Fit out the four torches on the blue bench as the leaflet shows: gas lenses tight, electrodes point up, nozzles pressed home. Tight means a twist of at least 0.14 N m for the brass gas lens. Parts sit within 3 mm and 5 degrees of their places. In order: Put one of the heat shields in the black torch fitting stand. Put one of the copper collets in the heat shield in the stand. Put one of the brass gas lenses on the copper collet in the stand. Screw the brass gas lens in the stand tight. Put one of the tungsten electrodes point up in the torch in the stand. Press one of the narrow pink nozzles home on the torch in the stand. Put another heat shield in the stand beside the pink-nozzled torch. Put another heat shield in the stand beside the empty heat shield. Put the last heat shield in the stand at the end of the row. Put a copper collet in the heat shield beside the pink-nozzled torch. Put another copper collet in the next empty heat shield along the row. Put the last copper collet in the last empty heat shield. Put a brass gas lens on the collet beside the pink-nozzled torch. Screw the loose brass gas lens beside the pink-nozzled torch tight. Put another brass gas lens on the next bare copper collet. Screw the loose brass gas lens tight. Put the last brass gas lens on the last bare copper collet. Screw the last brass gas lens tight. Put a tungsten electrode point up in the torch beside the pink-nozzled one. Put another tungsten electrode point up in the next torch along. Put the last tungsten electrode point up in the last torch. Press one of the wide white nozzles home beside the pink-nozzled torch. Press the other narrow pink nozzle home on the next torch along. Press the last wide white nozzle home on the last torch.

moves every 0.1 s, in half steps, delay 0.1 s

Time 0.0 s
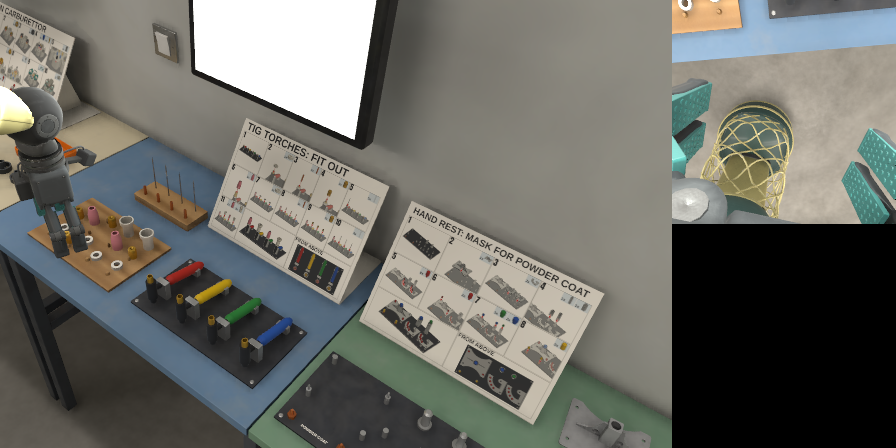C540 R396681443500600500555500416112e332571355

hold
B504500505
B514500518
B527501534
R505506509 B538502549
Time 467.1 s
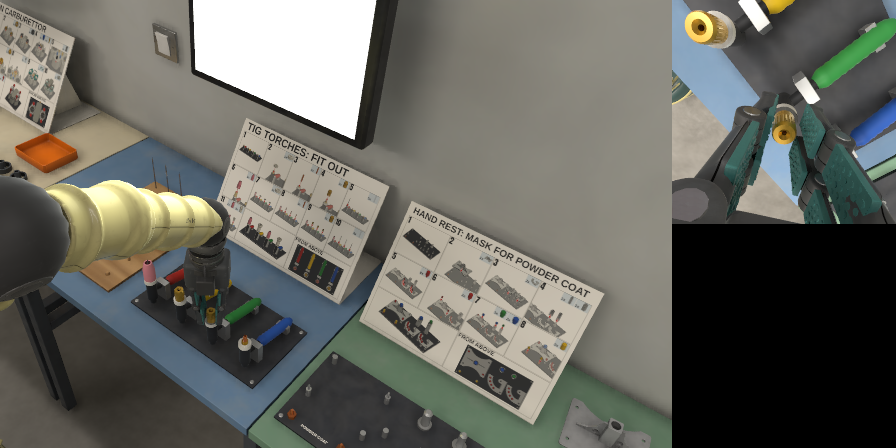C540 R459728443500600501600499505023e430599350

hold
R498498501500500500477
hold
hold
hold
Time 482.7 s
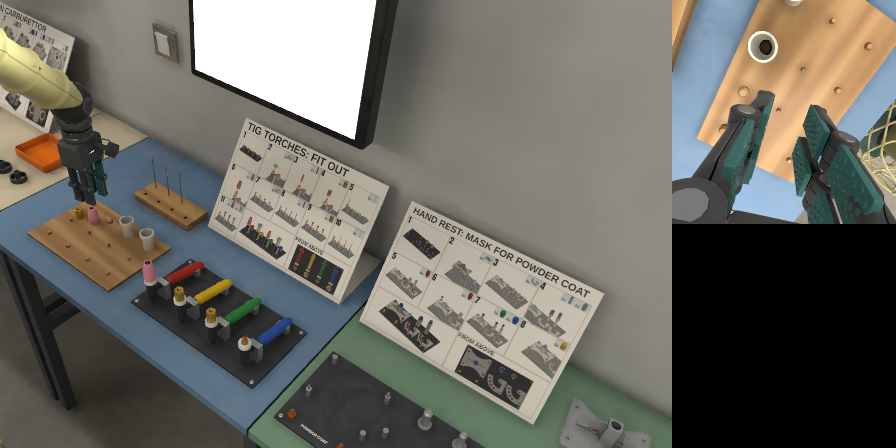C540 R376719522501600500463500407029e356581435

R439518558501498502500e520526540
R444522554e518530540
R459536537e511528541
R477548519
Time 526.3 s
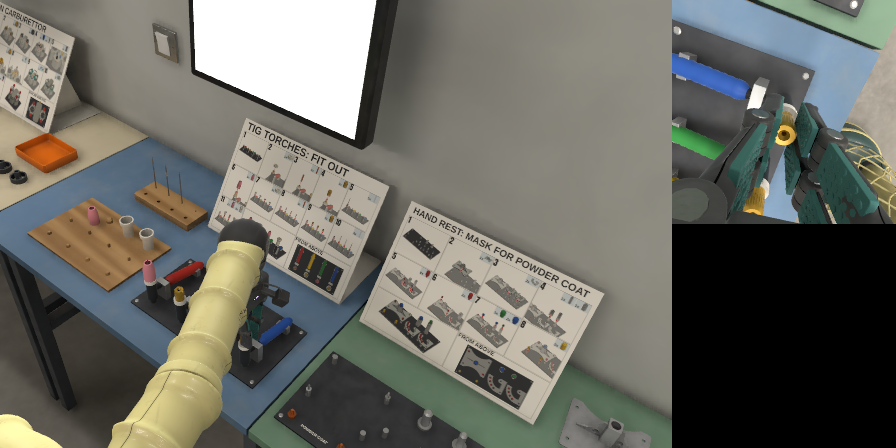C540 R477727430501600499440500420014e455658313

R498498501500572500500
R498498501500542500500
hold
R498498501500502500500
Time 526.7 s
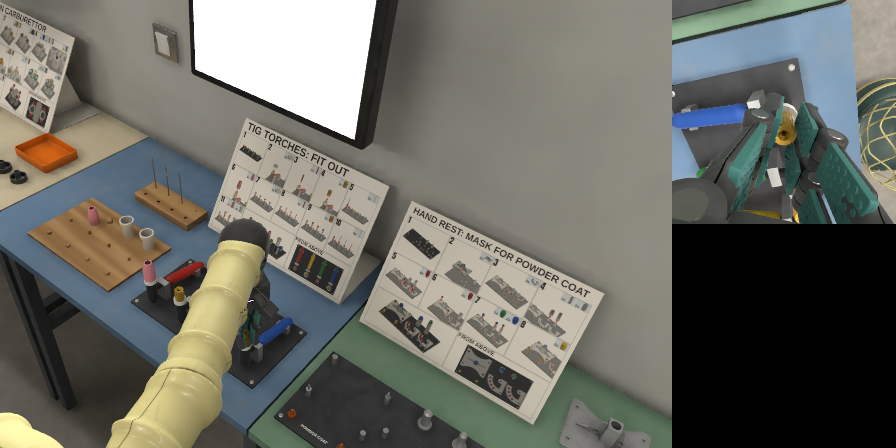C540 R477728430500600499410500457014e455657313

hold
hold
R498498501500500500515
R498498501500500500510
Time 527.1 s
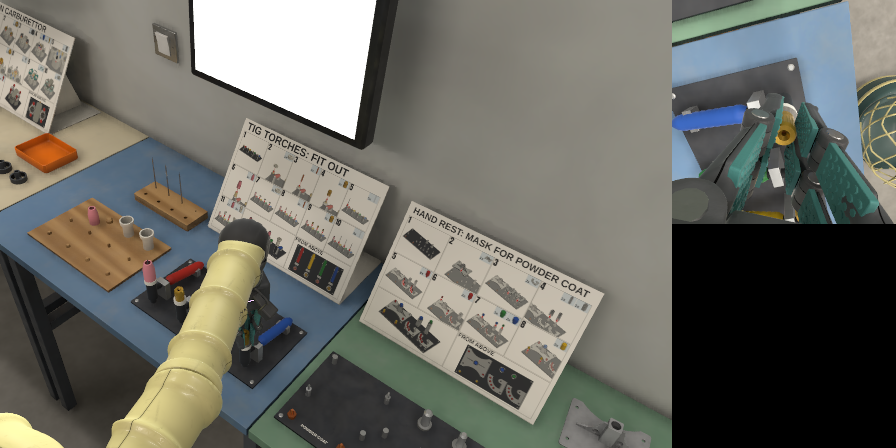C540 R477728430500600499409500458014e455657313

hold
hold
hold
hold
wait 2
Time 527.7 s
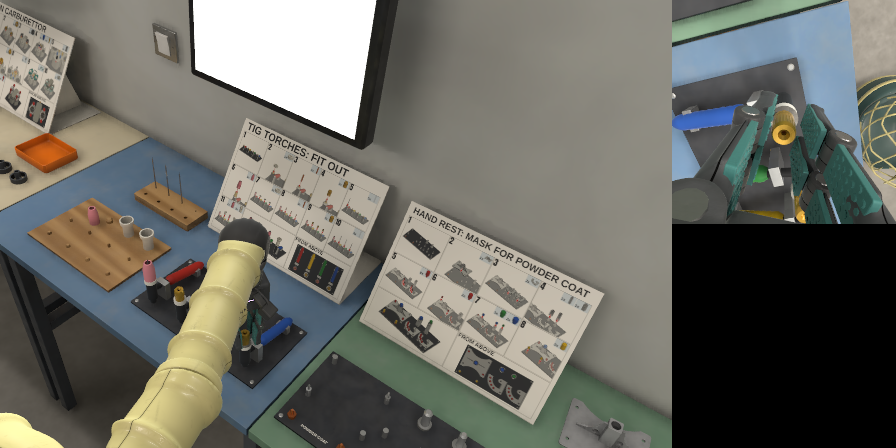C540 R477727430500600499409500458024e455657313

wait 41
R498500501500516500500e509534496
R498500501500532500500e514558492
R500500500500536500500e513554495
R500498500500530500500e507538497
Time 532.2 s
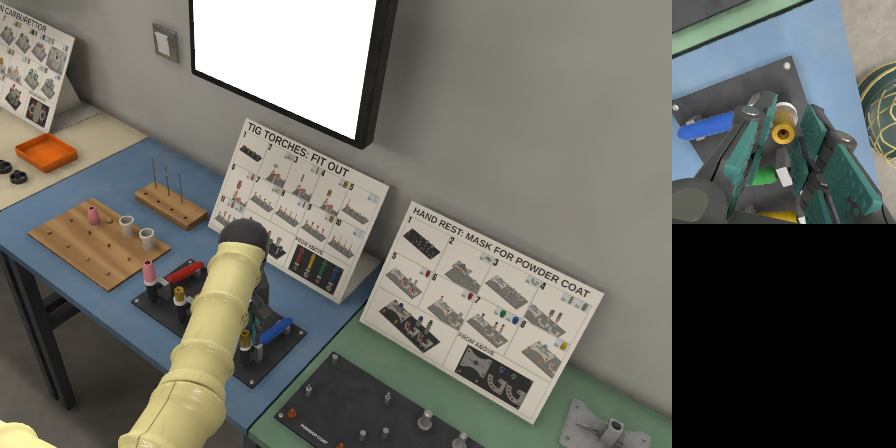C540 R477728430500600499404500472024e456664313

R498498501500520500500e504524499
R496498501500516500500e504518500
R496498501500516500500e504516500
R498500501500514500500e504516500
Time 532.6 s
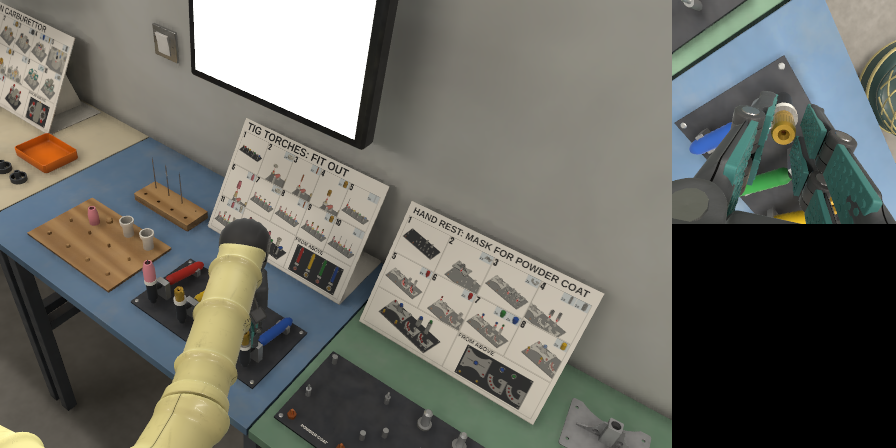C540 R477727430500600499401499488024e458670312

R499502503500512500500e500486504
R500500504500510500500e488434509
R498496501500508500500e481420507
hold
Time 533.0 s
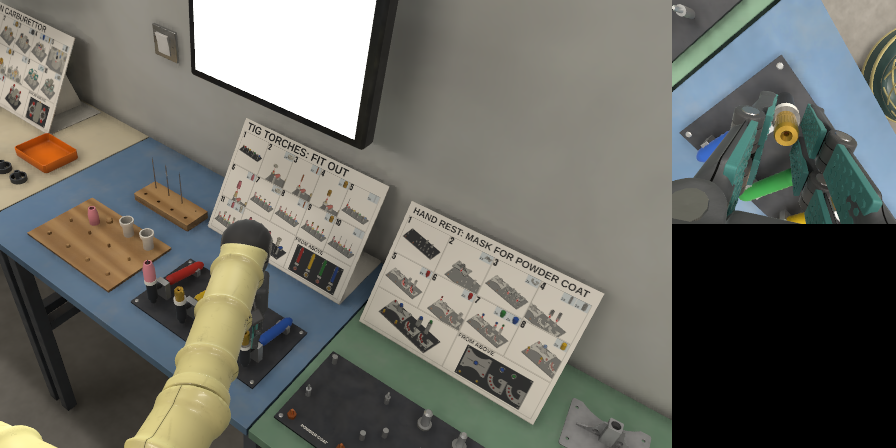C540 R478728431499600499400499497024e457665313

R496496501
hold
hold
hold
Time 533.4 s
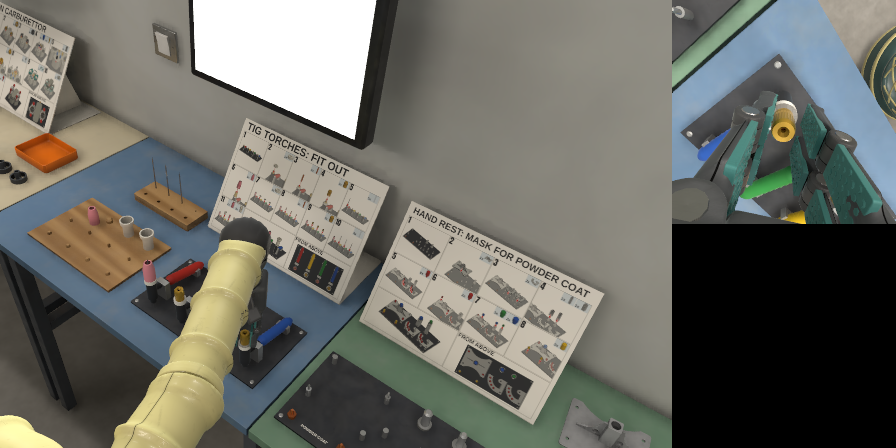C540 R477727431499600499400499498024e456660313

R498498501499500498476
hold
hold
hold
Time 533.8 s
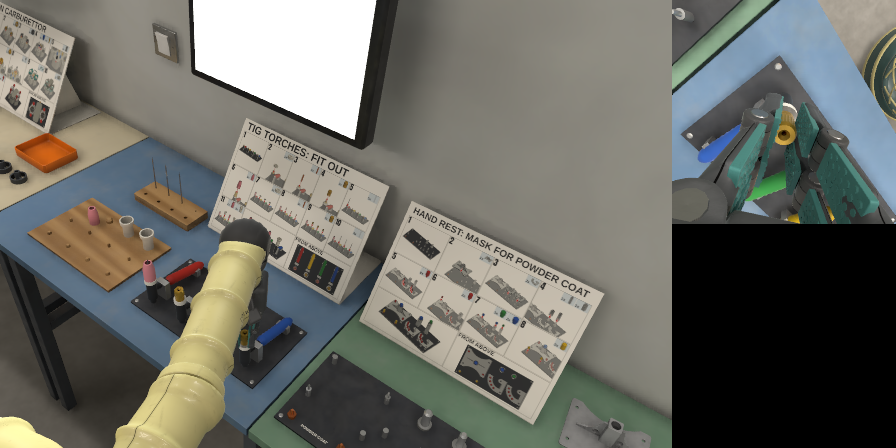C540 R477728430500600499400500498014e455660313

hold
hold
hold
R498498501
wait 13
R501500502
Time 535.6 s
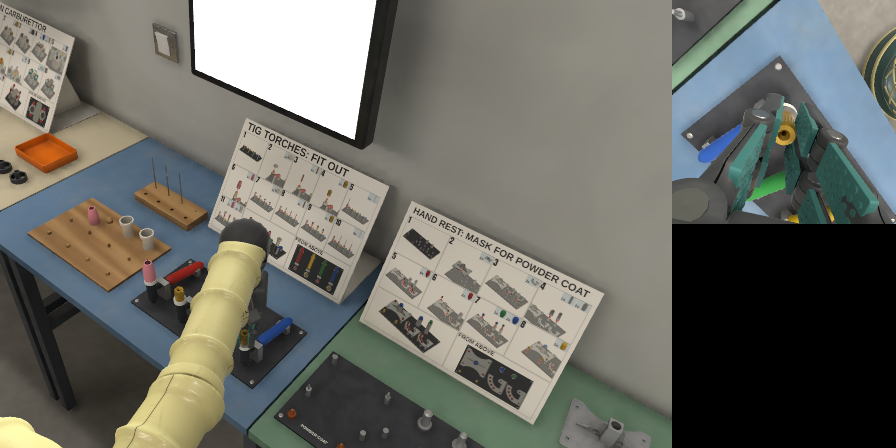C540 R477728430500600499400500498014e456660313

hold
hold
hold
hold
hold
hold
hold
hold
hold
hold
hold
hold
R501500502500500500500
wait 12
R498500501
hold
hold
hold
hold
R501500502
hold
hold
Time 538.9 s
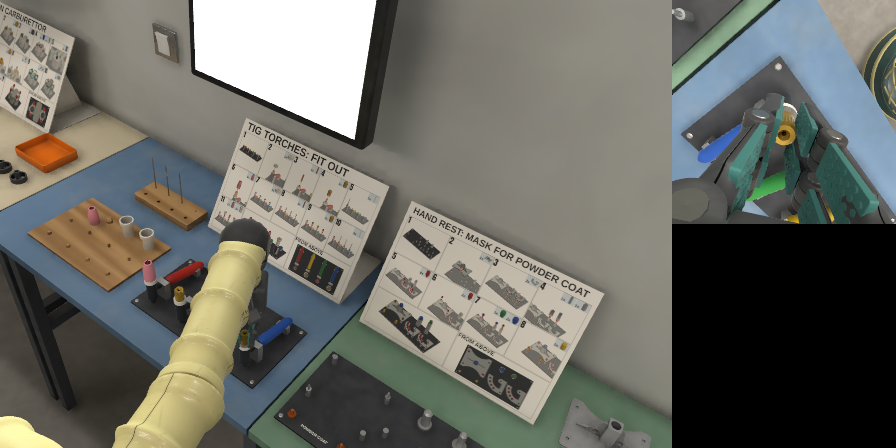C540 R477728430500600499400500498014e456660313

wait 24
R498500501
hold
hold
hold
hold
R498500501500500500514
R498500501500500500511
hold
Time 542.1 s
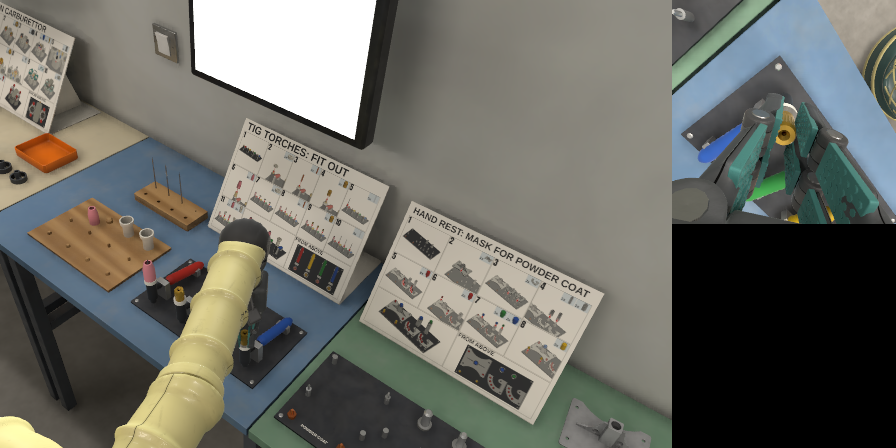C540 R477728430500600499400500498014e455660313

hold
hold
hold
hold
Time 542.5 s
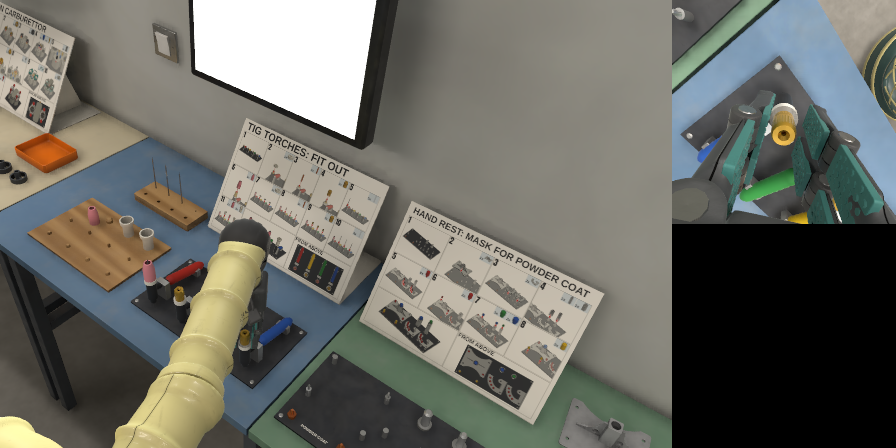C540 R477728430500600499400500498026e455660313

hold
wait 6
R500498500500492500500
R500498500500472500500
R498498501500454500500
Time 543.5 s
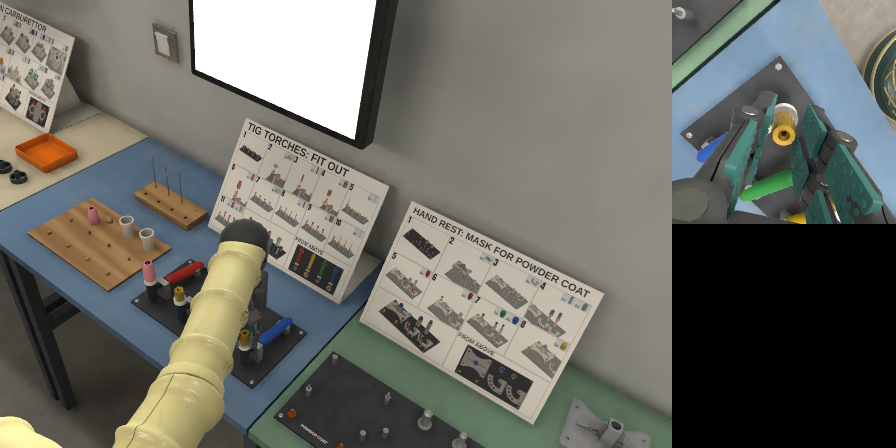C540 R477728430500600499400500496025e455660313

R498500501500448500500
R498500501500446500500
R498498501500448500500
R498498501499448498500
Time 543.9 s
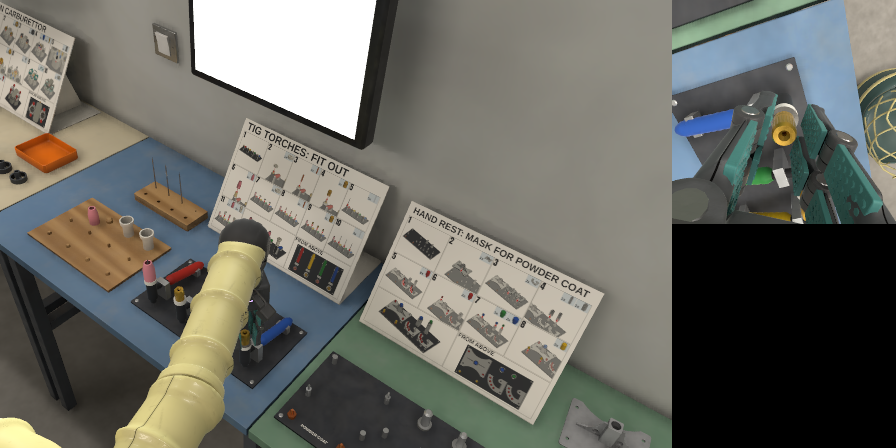C540 R477728430500600499409500459025e456660313

R498500501499448498500
R500500500500448500500
R500498500500448500500
R498498501500448500500
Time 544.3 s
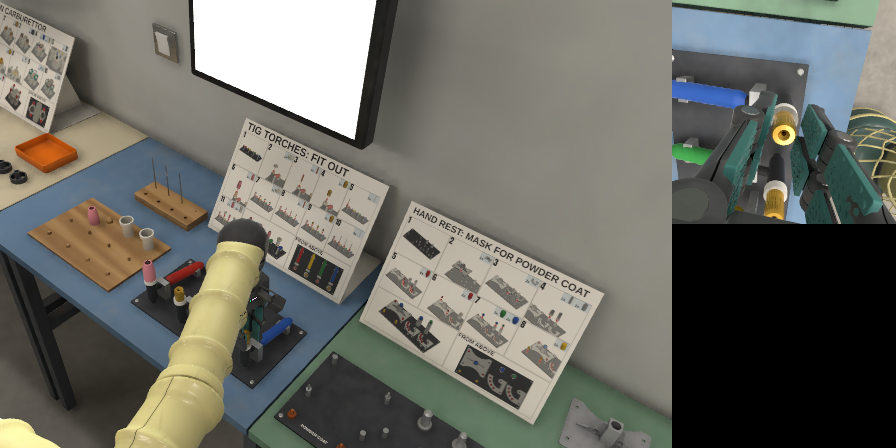C540 R477728430501600499432500427025e456661313

R498498501500448500500
R498500501500448500500
R498500501500448500500
R498498501500448500500
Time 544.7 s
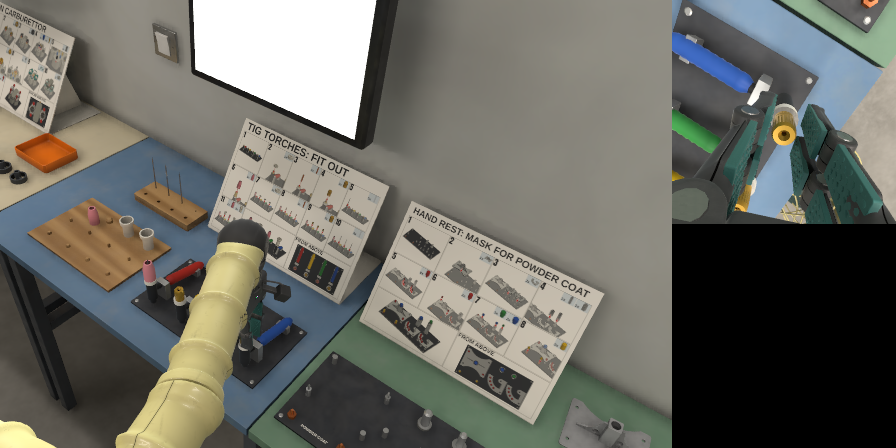C540 R477728430501600500466500406025e456663312

R498498501499448498500
R498498501499448498500
R498500501500448500500
R500500500500448500500
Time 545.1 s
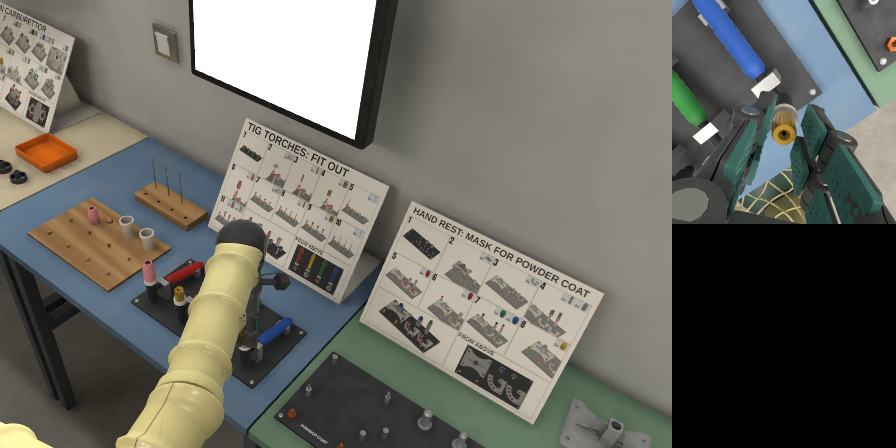C540 R477727430502600500505500400025e456663312

R500500500500448500500
R498498501498448501500
R498498501498456501500
R498498501500478500500
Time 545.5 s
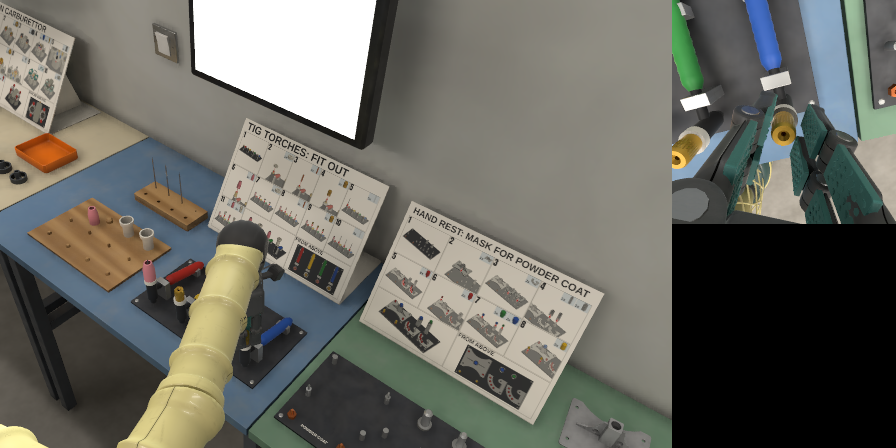C540 R477728430501600500544500410025e456664312

R498500501
hold
R498500501500500500500
hold
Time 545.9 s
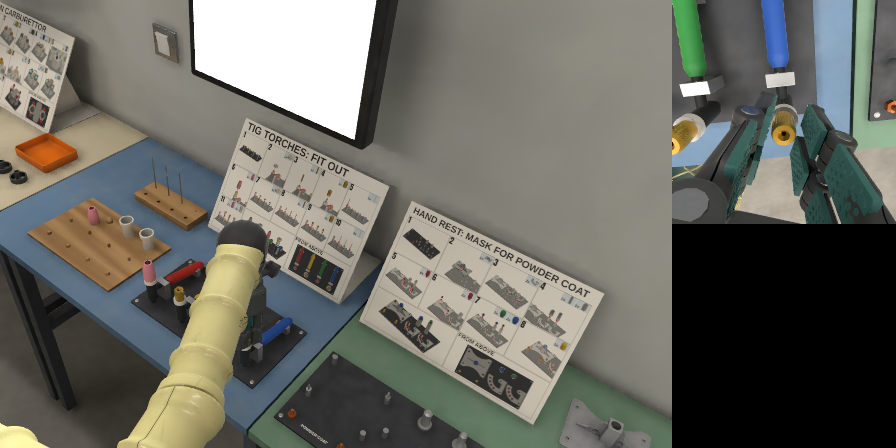C540 R477728430501600501553500415025e456665312

hold
R500498500
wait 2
R498500501499500498475
hold
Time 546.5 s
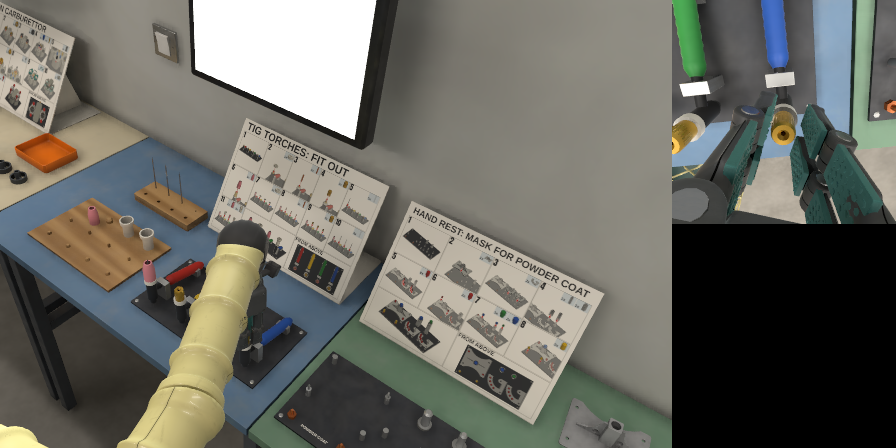C540 R477727430501600501553500415025e456665311

R498498501500500500500
hold
hold
hold
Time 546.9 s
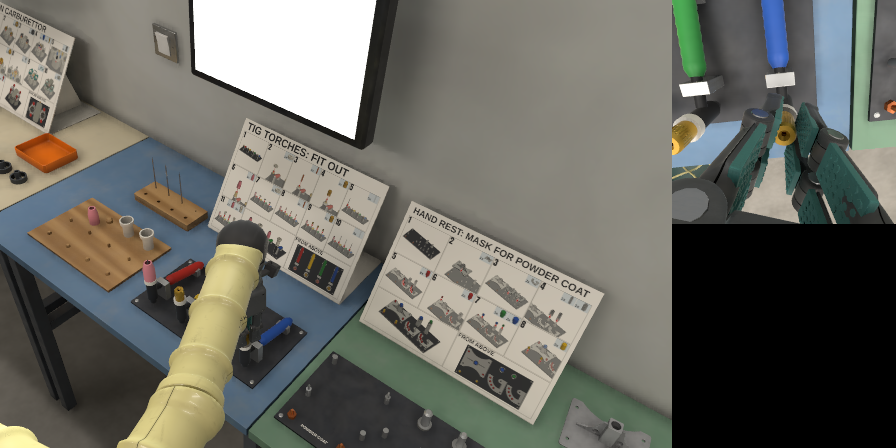C540 R477728430502600500553500415014e456665312

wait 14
R498498501500510500500
R498498501500538500500
R498498501500560500500
R498498501500568500500
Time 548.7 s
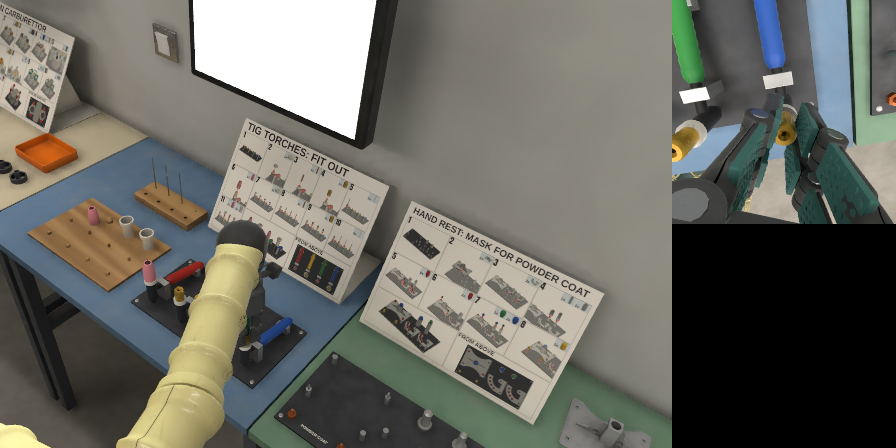C540 R477728430502600500541500409014e456663312

R498498501500568500500
R498498501500568500500
R498498501500568500500
R498498501500568500500
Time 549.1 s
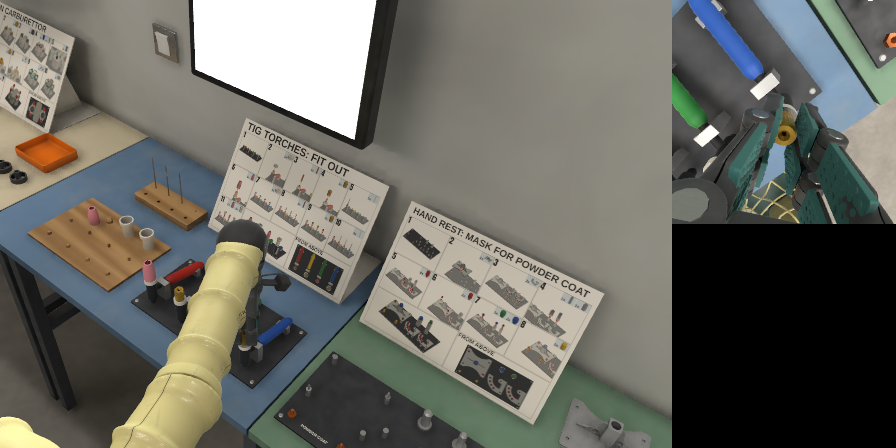C540 R477728430502600500491500400014e455659313

R498498501500568500500
R498498501500570500500
R498498501500568500500
R498498501500568500500
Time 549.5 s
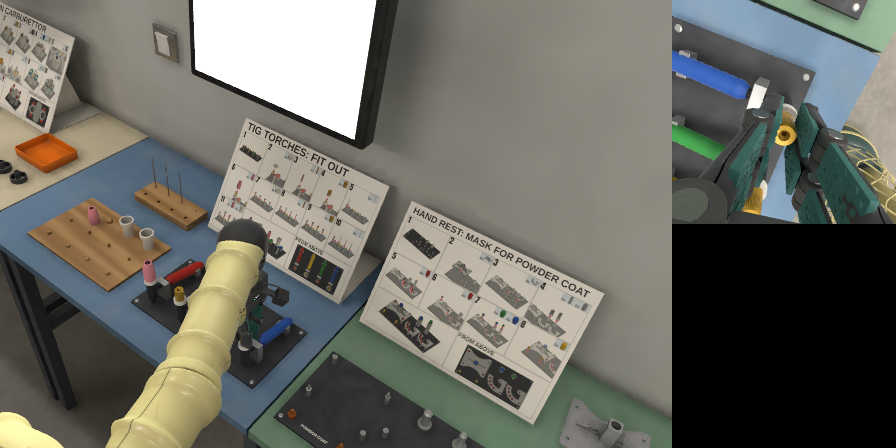C540 R477728430501600499442500418014e455657313

R498498501500568500500
R498498501500570500500
R498498501502570499500
R498498501502558499500
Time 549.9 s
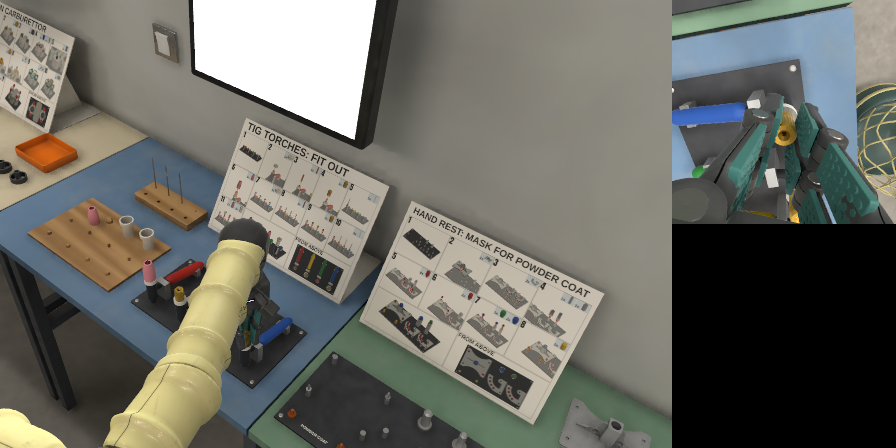C540 R477728430500600498409500459014e454655314

R498498501500530500500
hold
hold
R498498501500500500514
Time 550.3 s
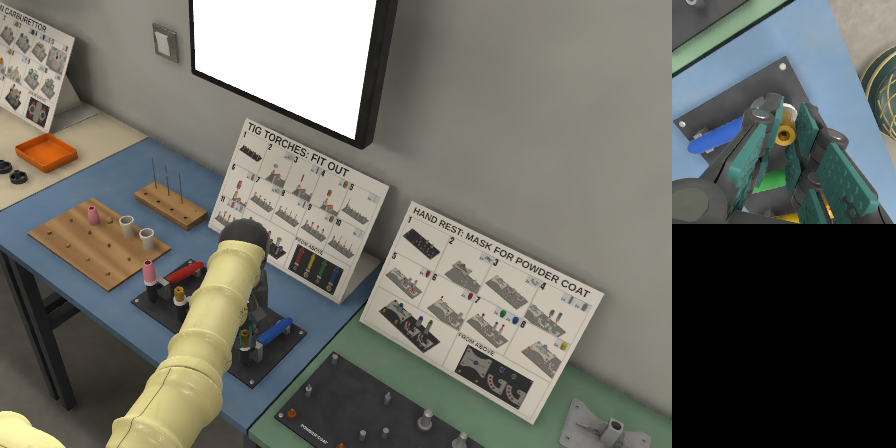C540 R477728430500600499401500484014e455656314

R498498501500500500510
hold
hold
hold
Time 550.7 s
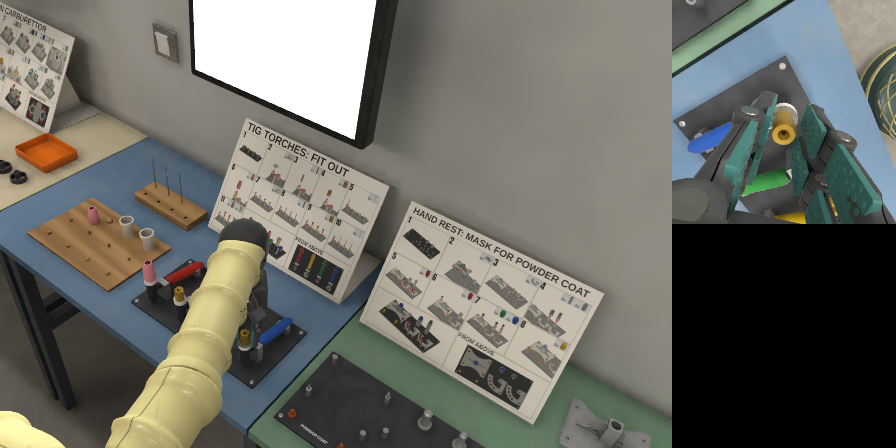C540 R477728430500600499401500484024e455656314

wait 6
R498500501500490500500
R500500500500468500500
R500500500500448500500
R498498501500440500500
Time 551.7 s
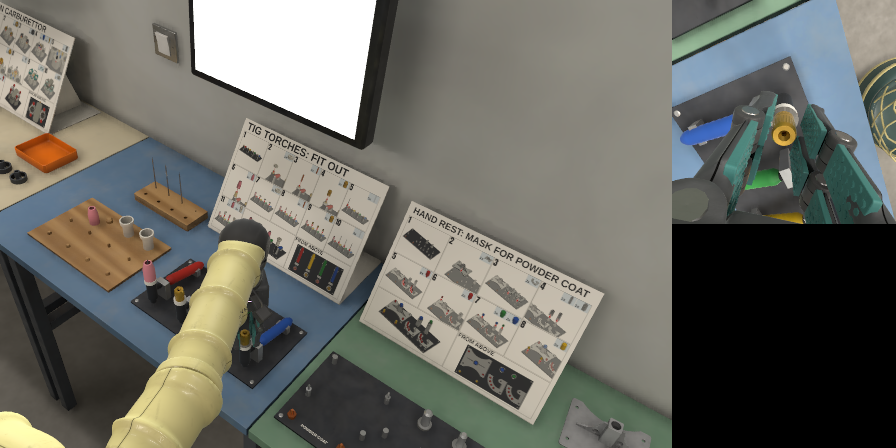C540 R477728430500600499405500468024e455657314

R498498501500440500500
R498498501499442498500
R498500501499442498500
R498500501500440500500
